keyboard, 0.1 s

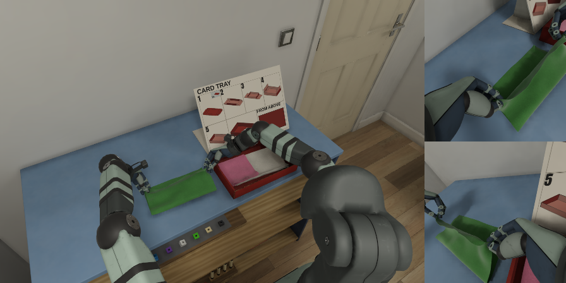R -15 839 692, -53 51 -68, -54 42 73, 0, tips 11 38 102, 18 45 105, 4 44 104, -11 41 102. L -230 838 590, 48 83 -29, 21 -42 -88, 0, tips 12 -38 102, 18 -47 105, 3 -46 104, -11 -43 103. Base. Camera 911, 0 71 71, 100 0 0

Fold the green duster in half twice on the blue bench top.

-
